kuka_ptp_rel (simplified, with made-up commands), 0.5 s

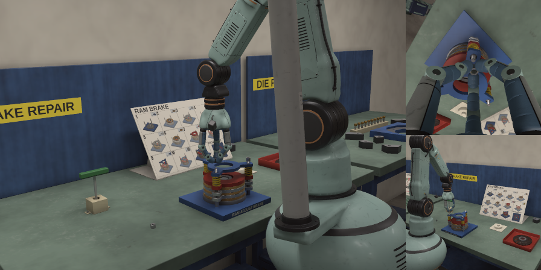R joints -4 -1 138 0 37 -1, 292 21 170, 0 0 -100, 100 10 0, 8, tips 0 -10 146, 10 6 146, -12 7 146. Torso joints 307. Base. Camera -452 895 491, 66 -72 -21, -74 -67 -3

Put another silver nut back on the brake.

PTP_REL {A1 -0.31, A2 2.89, A3 1.63, A4 -0.11, A5 -4.49, A6 1.42}
GRIP(0.0)
